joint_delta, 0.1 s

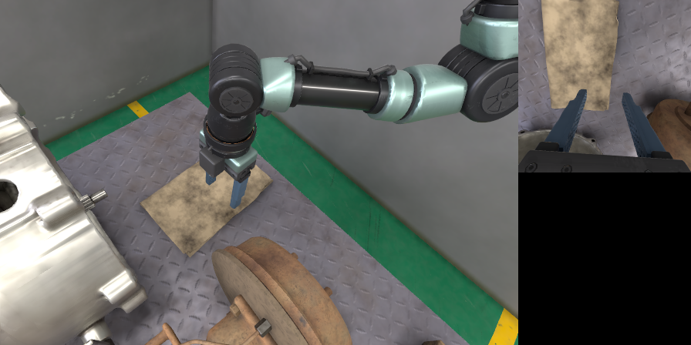R joints 37 -28 -45 113 -19 -92 -42, 276 126 128, 1 2 -100, -72 69 1, 53. Torso joints 803. Camera 283 386 600, -13 -53 -84, -99 0 15

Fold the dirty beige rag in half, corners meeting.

R462424599603488493414512
